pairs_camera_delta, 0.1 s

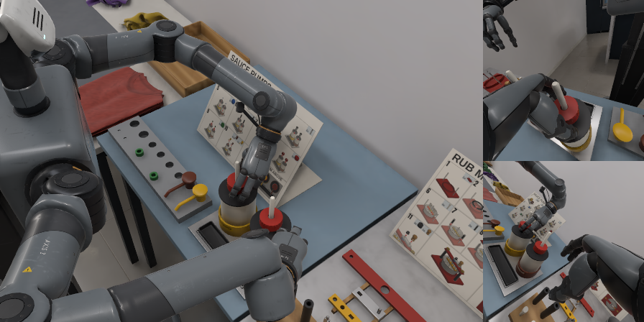R 76 200 935, 3 45 89, 41 -82 40, 73, tips 16 2 123, 28 91 125, 6 91 124, -13 40 66. L -6 54 1204, -37 60 71, 12 -73 67, 70, tips 17 -3 124, 27 -90 125, 6 -90 125, -13 -40 66. Base. Camera 1967, 0 -68 -74

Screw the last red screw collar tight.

R: position x=+0 y=+0 z=+0 grip=-1 thumb thumb_x=+0 thumb_y=+0 thumb_z=+0 index index_x=+1 index_y=+0 index_z=+0 middle middle_x=+0 middle_y=+0 middle_z=+0 ring ring_x=+0 ring_y=+0 ring_z=+0 | L: position x=+0 y=+0 z=+0 rotation rx=+0.0 ry=-3.6 rz=-3.9 grip=-1 thumb thumb_x=+0 thumb_y=+0 thumb_z=+0 index index_x=+0 index_y=+0 index_z=+0 middle middle_x=+0 middle_y=-1 middle_z=+0 ring ring_x=+0 ring_y=+0 ring_z=+0 | base forward=+0 left=+0 turn_left=+0.0
